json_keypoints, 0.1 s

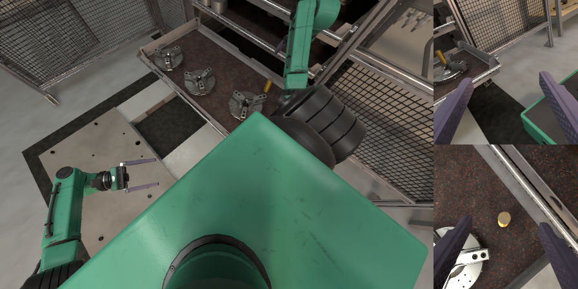R 320 -708 297, 37 -35 -86, -68 -73 0, 80. L 322 63 206, -50 -85 -18, -82 53 -20, 80. Camera 73 -37 759, 28 -25 -93, -69 -72 -1
{"right": {"points": [274.8, -666.6, 400.7, 353.6, -671.6, 297.4, 285.6, -744.9, 297.5]}, "left": {"points": [381.6, 164.6, 228.3, 280.4, 89.6, 196.3, 362.7, 36.6, 216.5]}}

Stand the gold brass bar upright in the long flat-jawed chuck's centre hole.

{"right": {"points": [274.5, -666.4, 381.0, 353.4, -671.5, 277.8, 285.3, -744.8, 277.8]}, "left": {"points": [381.4, 164.5, 208.3, 280.2, 89.4, 176.2, 362.6, 36.4, 196.3]}}
